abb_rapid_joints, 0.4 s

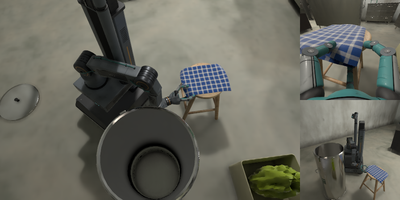R joints -105 76 102 101 102 -91, -273 538 444, -88 47 -9, 45 74 -50, 77, tips 0 -47 146, 40 23 146, -40 23 147. Torso joints 157. Camera 328 764 1598, -31 -32 -90, -62 79 -7
MoveAbsJ [-105.0,76.3,102.5,101.5,101.6,-90.7], vmax, fine, tool0;
g_MoveTo 77.0;
Set_thumb [0.0,-46.9,146.5];
Set_index [39.9,23.3,146.3];
Set_middle [-40.1,23.3,146.6];
Set_torso [156.9];

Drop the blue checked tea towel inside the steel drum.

g_MoveTo 61.2;
Set_thumb [0.0,-39.3,146.2];
Set_index [33.2,19.0,146.0];
Set_middle [-33.0,18.8,146.3];
